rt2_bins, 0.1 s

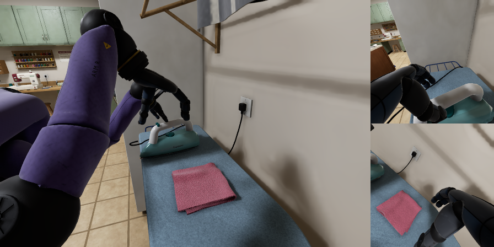R 565 -98 1163, 0 0 -100, 100 0 0, 83, tips 17 -11 104, 26 92 107, 7 92 107. L 603 240 1049, 50 12 -86, 26 -97 1, 55, tips 17 -5 106, 26 -75 107, 7 -75 107. Camera 508 -491 1295, 25 90 -36, 96 -28 -4

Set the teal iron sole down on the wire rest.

0 128 128 128 128 128 128 0 128 128 128 128 128 128 128 128 128 132 129 120 128 128 128 99 128 124 128 128 130 128 128 129 128
